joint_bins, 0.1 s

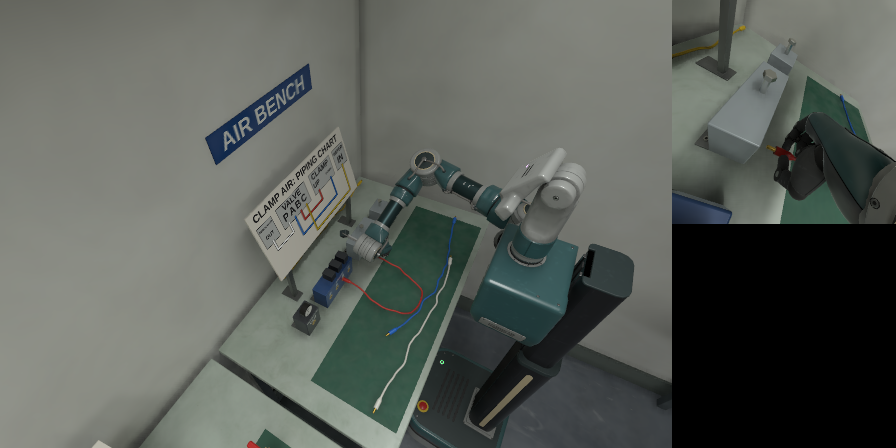R joints 93 19 -118 100 -102 99 -2, 488 -90 30, 12 -1 -99, -4 -100 0, 0, tips 17 35 106, 19 56 108, 7 45 63, -10 43 56, -22 41 51. Torso joints 685. Base. Camera 124 609 1081, 41 -54 -74, -84 -54 -7

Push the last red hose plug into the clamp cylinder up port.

128 128 128 128 128 128 128 0 128 128 128 128 128 128 128 128 128 128 128 128 128 128 128 128 128 128 128
